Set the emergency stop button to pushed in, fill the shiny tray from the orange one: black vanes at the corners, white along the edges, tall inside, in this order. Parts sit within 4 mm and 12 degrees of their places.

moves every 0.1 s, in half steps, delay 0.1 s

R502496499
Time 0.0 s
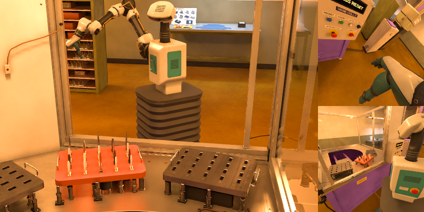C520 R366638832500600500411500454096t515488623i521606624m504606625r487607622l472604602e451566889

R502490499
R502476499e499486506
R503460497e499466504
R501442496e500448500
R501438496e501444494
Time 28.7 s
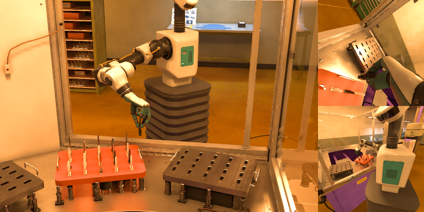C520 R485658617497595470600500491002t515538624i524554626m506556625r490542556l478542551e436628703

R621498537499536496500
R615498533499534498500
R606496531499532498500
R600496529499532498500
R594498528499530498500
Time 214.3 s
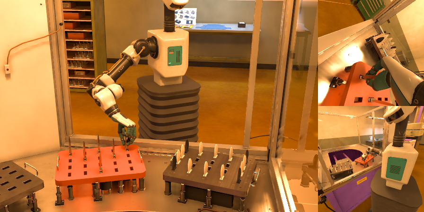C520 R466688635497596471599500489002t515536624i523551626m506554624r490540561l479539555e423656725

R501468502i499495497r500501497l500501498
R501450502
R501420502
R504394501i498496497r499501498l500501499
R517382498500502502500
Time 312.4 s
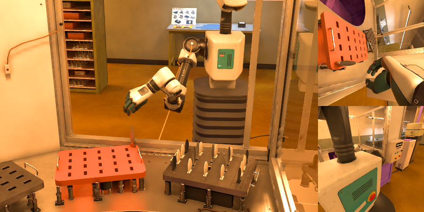C520 R470659653456584533430492429018t516532623i523564625m506565624r490540565l478539559e523669716

R505492456482518473500
R503490462482518475500
R503488472485516478500
R505492481489512485500
R504506491
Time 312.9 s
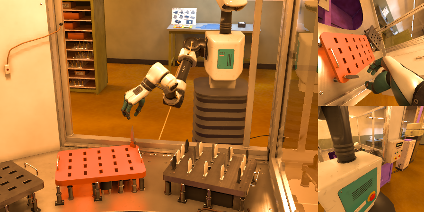C520 R472658643480595525419499441026t515527625i523567626m506567625r490540566l478539559e521659707

R502522499499502498500
R501532502
R501530502
R501518502
R503506503
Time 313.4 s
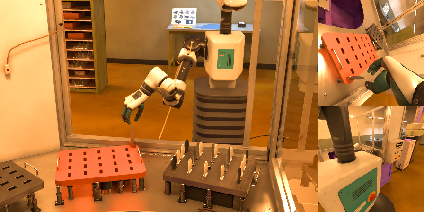C520 R472664642483595524418500442026t515527625i523567626m506567625r490540566l478539559e521660707

hold
hold
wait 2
R503496505
hold
hold
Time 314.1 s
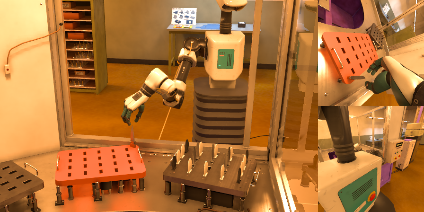C520 R472665642483595524418500442026t515527625i523567626m506567625r490540566l478539559e521661708

hold
R501514502t500507500i500495500m500496500
R500536502500502500500
R497568503i500494500m500496500
R497584503498502500500t500506500i500494500m500496500
R499574504t500505500i500494500m500496500
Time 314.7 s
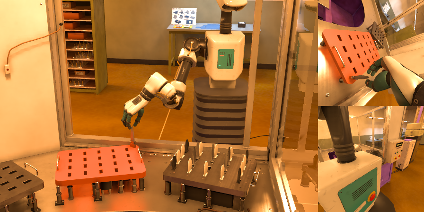C520 R472671642483595525418500443015t515533625i523563626m506563625r490540566l478539559e521663711

R501548502t500505500i500494500m500496500
R504520501t500505499i500494499m500495500
Rt500505499i500494499m500496500
Rt500501499i500499499m500495500
Rt501504499i499498499m500499499
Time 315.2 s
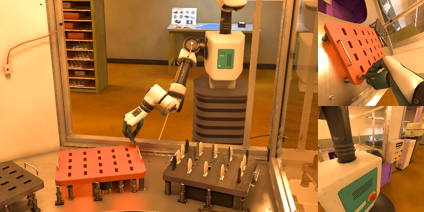C520 R471683642483596524418500443004t514538625i524555626m506558625r490540566l478539559e522668715

Rt502510497i499496498m500498498r500500498l501500499
Rt502516495i499493498m500496497r500500497l501500497
Rt502515494
Rt502514495i498492498m500494498r500500497
Ri498492497r500500497l501501498
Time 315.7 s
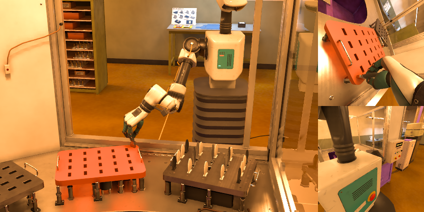C520 R471683642483596524418500443002t515540624i525555626m506557625r490540564l479539557e522668715

Rl501501498
R501490502r500500497l500501498
R501484502
R501472502m499494497r500500497l500500498
R503460503
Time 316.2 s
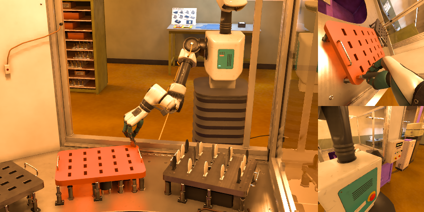C520 R471682642483596524418500443002t515539624i524555626m506557625r490540560l479540554e522667715

R503436503r500501498l500501498
R504416501
R502402500
R501404502r499501499l500501499
R501422502
